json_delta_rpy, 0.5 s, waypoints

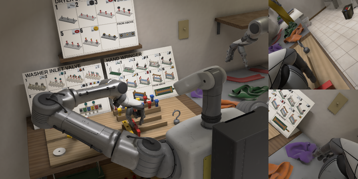R 460 -513 250, 0 0 -100, 100 0 0, 104, tips 9 -10 133, 25 112 135, 7 113 135, -11 113 131. L 488 71 74, 1 0 -100, 14 99 0, 8, tips 16 -33 134, 17 -68 136, 7 -46 80, -11 -44 71. Base. Camera -627 596 826, 82 -39 -42, -46 -89 -8

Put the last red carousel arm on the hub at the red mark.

{"right": {"position": {"x": 0.1, "y": -0.2, "z": -0.1}, "thumb": {"thumb_x": 0.0, "thumb_y": 0.1, "thumb_z": 0.0}}, "left": {"position": {"x": -3.4, "y": 0.5, "z": -25.4}, "rotation": {"roll": 0.0, "pitch": 0.1, "yaw": -0.5}, "thumb": {"thumb_x": 0.4, "thumb_y": 0.3, "thumb_z": 0.1}, "index": {"index_x": -0.1, "index_y": 0.2, "index_z": 0.0}, "middle": {"middle_x": -0.1, "middle_y": -0.1, "middle_z": 0.2}, "ring": {"ring_x": 0.0, "ring_y": -0.1, "ring_z": -0.3}}, "base": {"forward": 0.2, "left": -0.1, "turn_left": 0.0}}
